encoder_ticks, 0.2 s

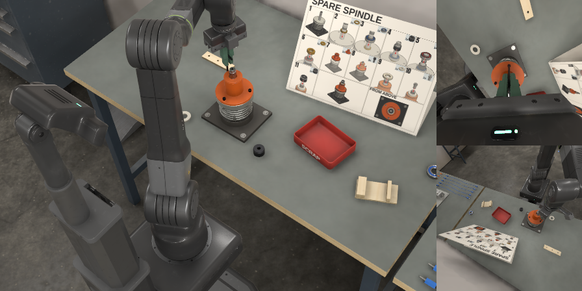R joints -29 22 82 0 76 138, 486 163 202, 0 0 -100, 94 -33 0, 4. Torso joints 421. Base. Camera -405 -671 1349, 43 45 -78, 64 -77 -9
1718,2294,2982,2051,2915,3621,4,421,0,0,2048

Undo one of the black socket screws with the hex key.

1720,2296,2991,2055,2899,3538,0,421,0,0,2048
